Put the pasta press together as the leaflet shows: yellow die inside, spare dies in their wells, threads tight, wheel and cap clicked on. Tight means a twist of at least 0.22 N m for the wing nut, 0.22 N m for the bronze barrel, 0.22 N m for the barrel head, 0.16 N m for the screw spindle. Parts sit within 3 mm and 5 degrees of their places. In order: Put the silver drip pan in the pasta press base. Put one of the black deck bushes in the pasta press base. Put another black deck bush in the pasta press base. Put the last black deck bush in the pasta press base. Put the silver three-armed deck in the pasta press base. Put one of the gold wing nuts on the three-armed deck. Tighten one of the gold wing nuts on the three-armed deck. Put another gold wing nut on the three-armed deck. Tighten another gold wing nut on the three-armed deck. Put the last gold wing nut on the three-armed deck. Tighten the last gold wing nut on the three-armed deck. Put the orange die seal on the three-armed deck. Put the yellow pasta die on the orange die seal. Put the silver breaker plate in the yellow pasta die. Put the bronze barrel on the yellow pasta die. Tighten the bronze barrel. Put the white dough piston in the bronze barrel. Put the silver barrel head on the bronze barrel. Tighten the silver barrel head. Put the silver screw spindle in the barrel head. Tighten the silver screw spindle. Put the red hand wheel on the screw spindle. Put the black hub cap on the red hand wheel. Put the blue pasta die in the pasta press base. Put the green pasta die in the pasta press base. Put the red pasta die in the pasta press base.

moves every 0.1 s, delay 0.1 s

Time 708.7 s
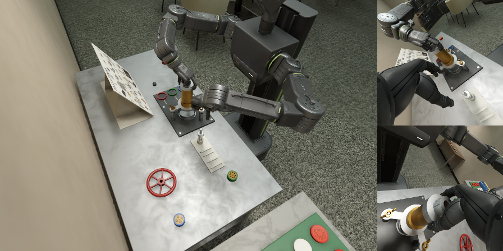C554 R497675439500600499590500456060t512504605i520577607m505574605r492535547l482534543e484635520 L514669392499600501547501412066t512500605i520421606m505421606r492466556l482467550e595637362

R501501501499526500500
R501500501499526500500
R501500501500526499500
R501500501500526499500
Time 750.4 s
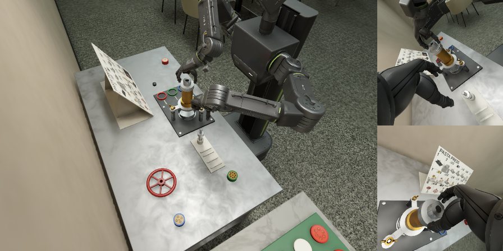C554 R498669439499600499402499519059t512503605i520574606m505575605r492534555l482532549e520591503 L514669392499600501547501412066t512500605i520421606m505421606r492466556l482467550e595637362

R501499500500483499500
R501499501500468499500
R500499502499455500500e469510538
R500499502499446500500e462516547
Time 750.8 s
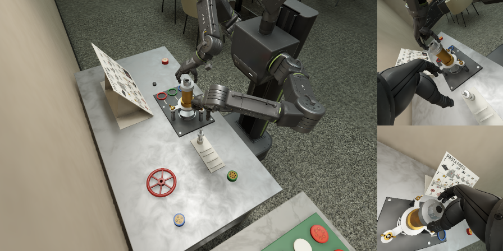C554 R498669439500600500400500499059t512503605i520574606m505575605r492534555l482532549e518591506 L514669392499600501547501412066t512500605i520421606m505421606r492466556l482467550e595637362

R501500502499442500500e460522550
R501499502499441500500e463525549
R501499501499440500500e464530547
R501499501499440500500e465535543
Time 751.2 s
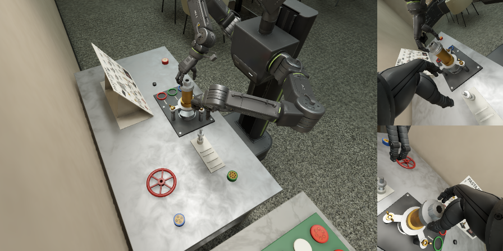C554 R499669439501600500424501435059t512503605i520574606m505575605r492534555l482532550e504599525 L514669392499600501547501412066t512500605i520421606m505421606r492466556l482467550e595637362

R500499501499439500500e466541537
R499499501498440500500e467547529
R499499501498440500500e467552520
R499500501498440499500e469555509
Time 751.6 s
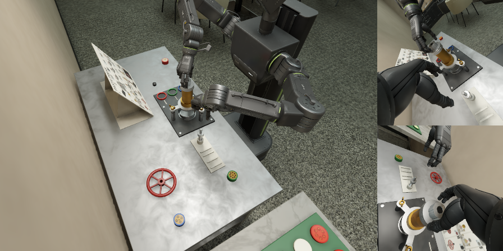C554 R499669439501600501472501404059t512503605i520574606m505575605r492534555l482532550e497608533 L514669392499600501547501412066t512500605i520421606m505421606r492466556l482467550e595637362

R499500502499439499500e472554497
R499500501499439499500e477550486
R500499501499439499500e482543475
R501499501499439499500e488533466
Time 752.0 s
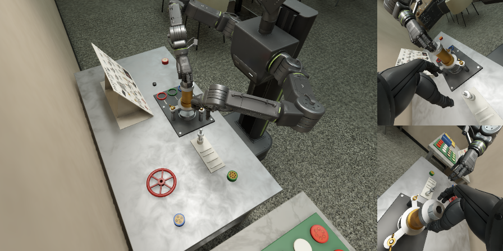C554 R498669439500600501536501407059t512503605i520574606m505575605r492534555l482532550e488624535 L514669392499600501547501412066t512500605i520421606m505421606r492466556l482467550e595637362

R502499500499439498500e493523459
R502499501499446498500e498511459
R502499501500456498500e503497464
R502499501500471499500e505491475
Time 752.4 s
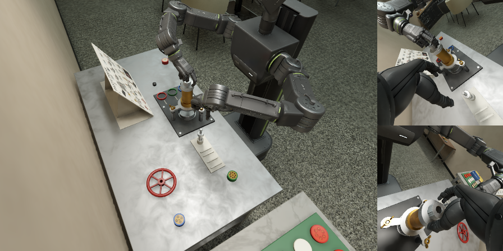C554 R498668439500600500584500446059t512503605i520574606m505575605r492534555l482532550e485632524 L514669392499600501547501412066t512500605i520421606m505421606r492466556l482467550e595637362

hold
hold
Rt500501500i500499500m500498500
Rt500506500i500494500m500493500
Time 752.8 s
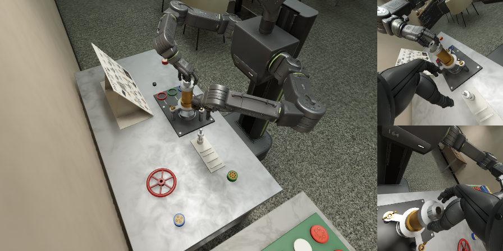C554 R498668439501600500593499463059t512503605i520574606m505575605r492534555l482532550e486630518 L514669392499600501547501412066t512500605i520421606m505421606r492466556l482467550e595637362

Rt500511500i500489500m500488500
Rt500511500i500489500m500488500
Rt500510500i500489500m500488500
Rt500510500i500494500m500493500
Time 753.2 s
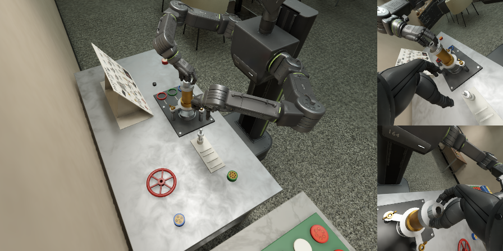C554 R498668439501600500593499463035t512514605i520562606m505561605r492534555l482532550e486630518 L514669392499600501547501412066t512500605i520421606m505421606r492466556l482467550e595637362

Rt500498500i500494500m500498500
Rt500503499i500497499m500498499
Rt501514497i499492498m500493498r500500498l500501499
Rt502525494i498489497m500489496l500500498
Rt502528492i498487496m500487495r500500497
Rt502528492i498485496m499486495l501500498
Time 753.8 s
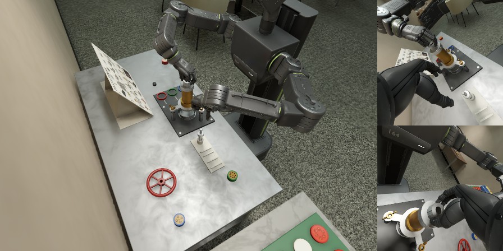C554 R498668439501600501593499463031t513516605i520559605m505560605r492534554l482533548e486630518 L514669392499600501547501412066t512500605i520421606m505421606r492466556l482467550e595637362

Rt501522494i499488497m499488496r500500498l501501498
Rt501519495i499489497m500489496r500500498
Rm500490497r500500498l500500498
Rr500500498l500500498
Rr500500498
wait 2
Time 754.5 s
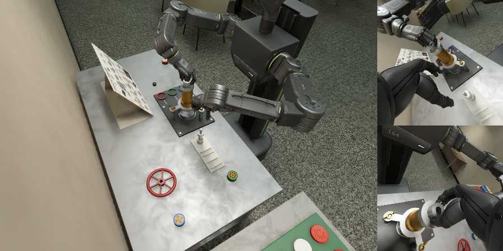C554 R498668439501600500593499463031t513516604i520559605m505559605r492534549l482533544e486630518 L514669392499600501547501412066t512500605i520421606m505421606r492466556l482467550e595637362

R501500501500503500500t500520495r500501499l500501499
R501500501500508500500
R500500501500515500500
R500499501500520500500
R500499501500524500500i499490498r500501499l500501499e501492518
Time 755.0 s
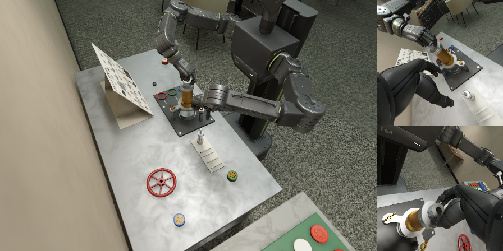C554 R498668439501600501588499452031t511516604i520558605m505559605r492534548l482534543e486629521 L514669392499600501547501412066t512500605i520421606m505421606r492466556l482467550e595637362

R500499501500525500500e503490519
R500499501500526500500t503521495i498489498m500488496e504489519
R500499501499526500500t504524494i498488497m500487496r499501499e504489519
R500500501499526500500t504526492i498487496m500486495
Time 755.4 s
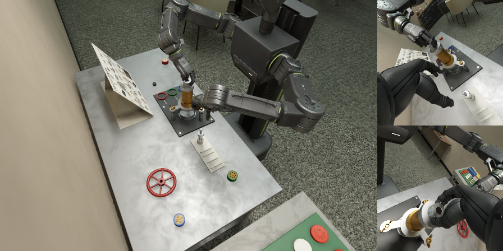C554 R498668439501600501574500432031t511516604i520558606m505560605r492535547l482535543e486627526 L514669392499600501547501412066t512500605i520421606m505421606r492466556l482467550e595637362

R500500501499526500500t504528492i498486496m500485495
R500500501500526500500
R500499501500526500500t504524493i498488496m499487495
R500499501500526500500t505526492i497487496m499486494e510480511
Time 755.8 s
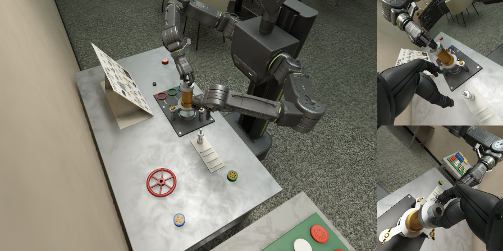C554 R498669439501600500549499413030t511516604i521558605m506560606r491536547l482535543e488621532 L514669392499600501547501412066t512500605i520421606m505421606r492466556l482467550e595637362

R500499502500526500500t505528492i497486496m499485494e512477509
R500499502500526500500e514474507
R500499502500526500500t504525493i498487496m499487495e516473504
R500499503500525500500t504527492i498486496m499485495e518471502
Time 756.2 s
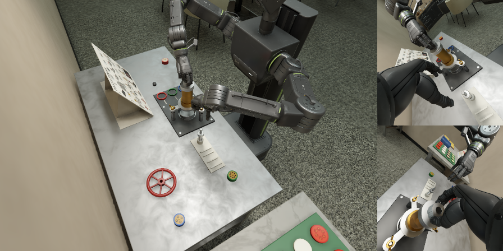C554 R498669439501600500522499402030t512516605i520558606m506560605r491536547l482535543e493614535 L514669392499600501547501412066t512500605i520421606m505421606r492466556l482467550e595637362

R500499503500525501500
R500499503500526501500
R500499503500526501500m499485494e524469494
R500499503500526500500e521475493
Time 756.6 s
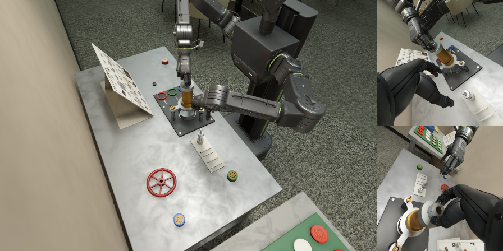C554 R498668439501600499498499400030t513517605i520559606m506560606r491536547l482535543e498606535 L514669392499600501547501412066t512500605i520421606m505421606r492466556l482467550e595637362

R500499503500526500500e516482492
R500499503500526500500e512487492
R501499503500526500500e508491491
R501499503500526500500e504496491
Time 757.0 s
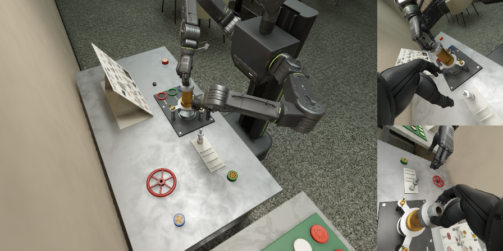C554 R498669439501600499470499405030t513517605i520559606m506560606r491536547l482535543e504599533 L514669392499600501547501412066t512500605i520421606m505421606r492466556l482467550e595637362

R501500503500526500500e501499490
R501499503501526501500e504497488
R501499503501526501500
R501499503501526501500e506495484
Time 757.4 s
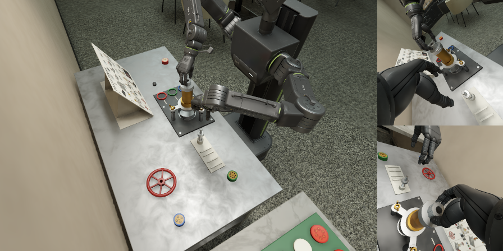C554 R498669439501600499445499417030t513517605i521559606m506560606r491536547l482535543e505598530 L514669392500600501547501412066t512500605i520421606m505421606r492466556l482467550e595637362

R501499503500526500500t503525492i498484495m499483494e505496483
R501499503500526500500e506495482
R502499503500526500500
R502499503500526500500
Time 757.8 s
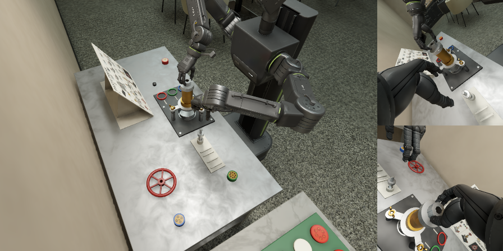C554 R498669439501600499424500435030t514517605i521559606m506560606r491536547l482535543e507596526 L514669392499600501547501412066t512500605i520421606m505421606r492466556l482467550e595637362

R502499503501527500500
R502499503501527500500
R502499503501526500500e520489474
R502499503501526501500e522490474
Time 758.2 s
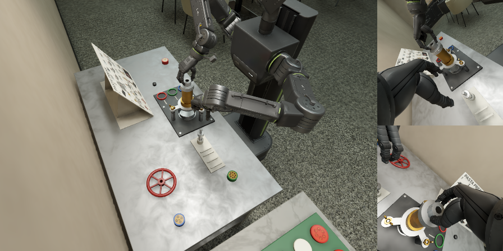C554 R498669439500600499409500459030t514518605i521559606m506560606r491536547l482535543e511593519 L514669392500600501547501412066t512500605i520421606m505421606r492466556l482467550e595637362

R502499503501526501500e521492474
R502499503501526500500e516496475
R502499503500526500500
R502499502500526500500
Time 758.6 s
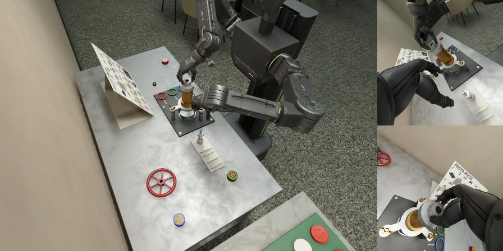C554 R498669439500600499401500486030t514518605i521559606m506560606r491536547l482535543e517590512 L514669392499600501547501412066t512500605i520421606m505421606r492466556l482467550e595637362

R503499502500526500500
R503499502501522500500t500525492
R503499502501518500500
hold
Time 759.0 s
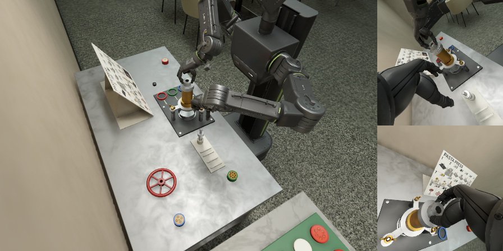C554 R498669439499600499401499515030t514517605i521559606m506560606r491536547l482535543e521590504 L514669392500600501547501412066t512500605i520421606m505421606r492466556l482467550e595637362

hold
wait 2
R501499502500500500500
hold
hold
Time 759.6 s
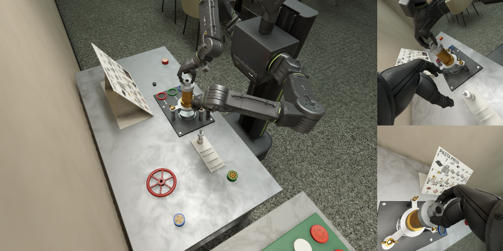C554 R498669439499600499402499520030t513517605i521559605m506560606r491536547l482535543e521590503 L514669392499600501547501412066t512500605i520421606m505421606r492466556l482467550e595637362

hold
R501499502500500500500
hold
R501499502
hold
Ri497486496m499485494
Rt500512498i498493499m500493498
Rt501500500i501500500m501500500
Rt500499500i501501500m500501500
Rt500499500i500502500m500502500
Rt500499500i499502500m499502500
Rt500497500i500503500m500503500
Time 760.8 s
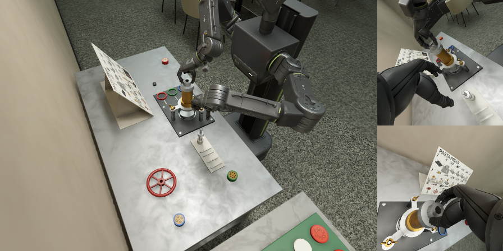C554 R498669439499600499402499520035t514514605i522561606m506562606r491536547l482535543e521590503 L514669392499600501547501412066t512500605i520421606m505421606r492466556l482467550e595637362

Rt499493499i499509499m500508499r500500501l500499501
Rt499489499i499513499m500512499r500498505l501498504
Rt499492500r500499504l500499503
Ri499506500r501498504l501499505
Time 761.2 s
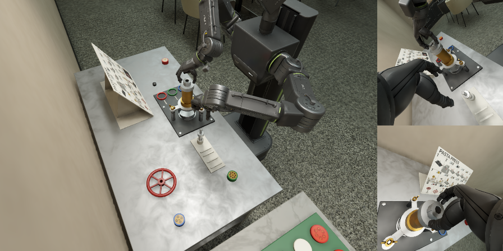C554 R498669439499600499402499520053t513506604i521571605m506572605r491535550l482534545e521591503 L514669392499600501547501412066t512500605i520421606m505421606r492466556l482467550e595637362

Rr501498503l500499503
Rr500499503l500499503
R501500501
R502500502500500499500r500501502l500500502
R503500502500495499500
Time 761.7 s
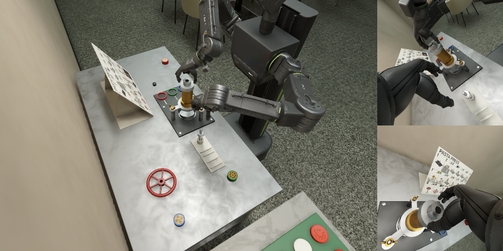C554 R498669439499600499402499520059t512504605i520575605m505575605r492533554l482533549e521591503 L514669392499600501547501412066t512500605i520421606m505421606r492466556l482467550e595637362

R502500502500486499500
R502500502500472500500
R501500502500458500500e469509536
R501499502500448500500e462514545
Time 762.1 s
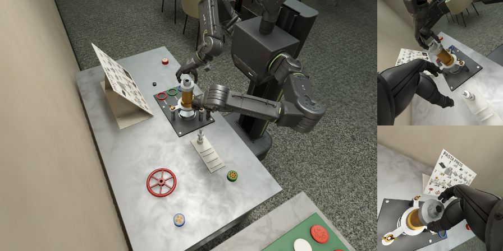C554 R498669439500600499400500508059t512504605i520575605m505575605r492534555l482533550e520590506 L514669392499600501547501412066t512500605i520421606m505421606r492466556l482467550e595637362

R500499502500442500500e459520550
R500499501499440500500e462523550
R500499501499439500500e464528548
R500499501499440500500e465534545
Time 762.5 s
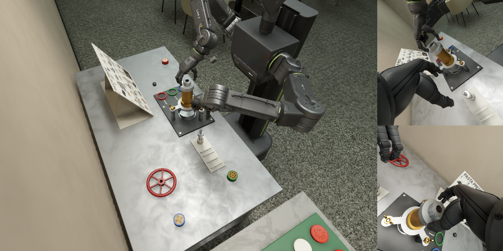C554 R499669439500600500413500451059t512504605i520575605m505575605r492534555l482533550e508595520 L514669392499600501547501412066t512500605i520421606m505421606r492466556l482467550e595637362

R500499502499440500500e465540539
R499499501499440499500e465546531
R499500501499440499500
R499500501499440499500
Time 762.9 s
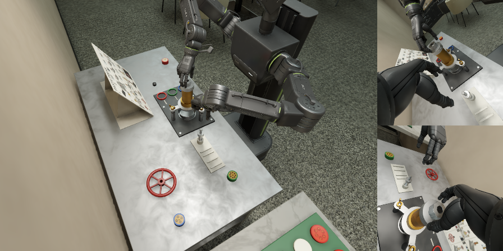C554 R499669439500600501461501408059t512504605i520575605m505575605r492534555l482533550e498606533 L514669392499600501547501412066t512500605i520421606m505421606r492466556l482467550e595637362

R500500501498439499500
R500500501498439499500e475552489
R500500501499439499500e480545478
R501499501499439499500e487533468
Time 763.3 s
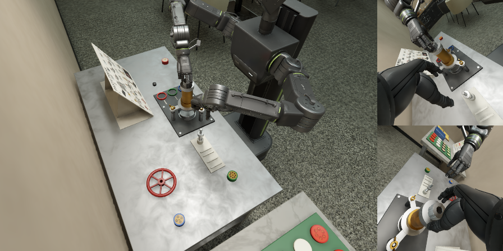C554 R498669439500600501525501403059t512504605i520575605m505575605r492534555l482533550e488623535 L514669392499600501547501412066t512500605i520421606m505421606r492466556l482467550e595637362

R502499501499439498500e492525460
R502499501499445498500e497517459
R502499500500454498500e502504462
R501499500500468499500e504494471
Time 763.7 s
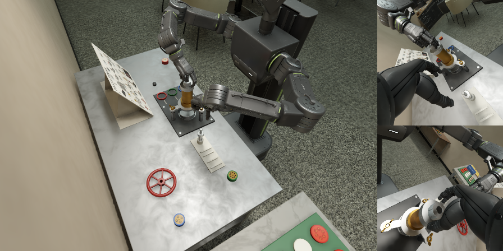C554 R498669440500600500579500439059t512504605i520575605m505575605r492534555l482533550e485632525 L514669392499600501547501412066t512500605i520421606m505421606r492466556l482467550e595637362

R501499501500481500500e504492482
hold
Ri500499500m500499500
Rt500506500i500493500m500494500
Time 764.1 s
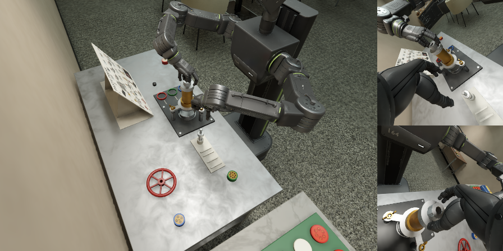C554 R498669439501600500593499463059t512504605i520575605m505575605r492534555l482533550e486630518 L514669392499600501547501412066t512500605i520421606m505421606r492466556l482467550e595637362

Rt500511500i500488500m500488500
Rt500511500i500488500m500488500
Rt500511500i500488500m500488500
Rt500510500i500490500m500490500
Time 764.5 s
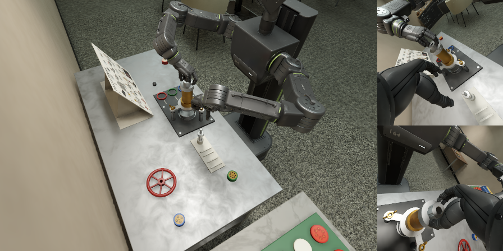C554 R498669439501600500593499464037t513514605i520563605m505563605r492534555l482533550e486630518 L514669392499600501547501412066t512500605i520421606m505421606r492466556l482467550e595637362

Rt500498500i500495500m500498500
Rt501505499i500498500m500497499
Rt501516496i499494498m499493497r500500498l500500498
Rt502527492i498489496m499488495l501500498
Rt502527492i498488496m499487495r500500497
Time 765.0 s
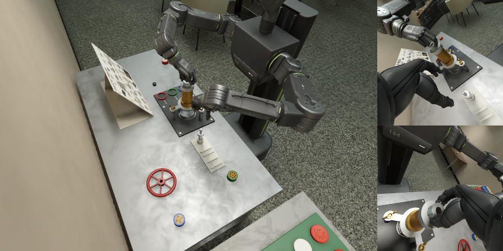C554 R498669439501600500593500464031t513516605i520559605m505560605r492534554l482533549e486630518 L514669392499600501547501412066t512500605i520421606m505421606r492466556l482467550e595637362

Rt503528491i498486496m500485495l501501498
Rt503527492r500500498
Rr500500498l500500498
Rr500500498l500500498
hold
Rr500500498l500500498
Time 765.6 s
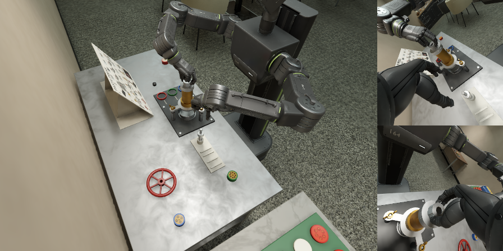C554 R498669439501600500593500464030t512517605i520558605m505560605r492534549l482534545e486630518 L514669392499600501547501412066t512500605i520421606m505421606r492466556l482467550e595637362

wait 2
R501499501500504500500r499501499l500501499
R501499501500509500500
R501499501500516500500
R501499500500521500500
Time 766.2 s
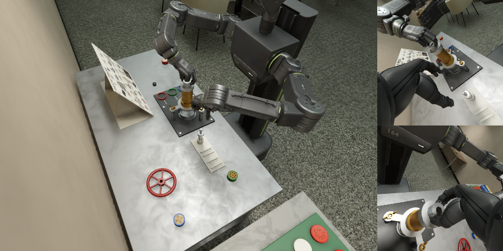C554 R498669439501600501592500461030t512516605i520558605m505560605r492534548l482534544e486630519 L514669392499600501547501412066t512500605i520421606m505421606r492466556l482467550e595637362

R501499500500524500500r500501499l500501499e501492518
R501499501500525500500e502490519
R501499501500526500500e503489519
R500499501500526500500e504489518
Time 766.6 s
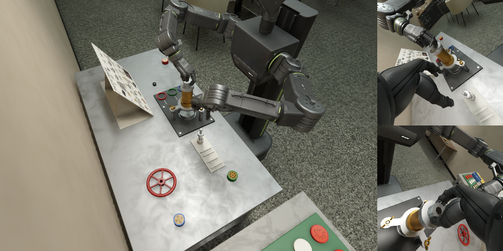C554 R498669439501600501580500440030t513516605i520558605m505560605r491535548l482535543e486628524 L514669393499600501547501412066t512500605i520421606m505421606r492466556l482467550e595637362

R500499501499526500500e505488517
R500499501499526500500
R500499501499525500500
R500498501500525500500
